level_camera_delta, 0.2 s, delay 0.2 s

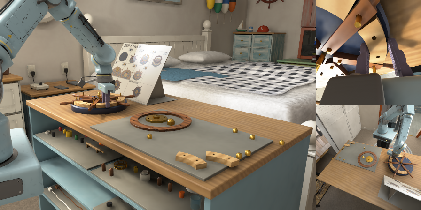R -219 292 1151, 0 100 0, 46 0 -89, 32. Base. Camera 332, 0 25 97, 100 -1 0

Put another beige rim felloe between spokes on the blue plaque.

R500498501500500500511 B500500500
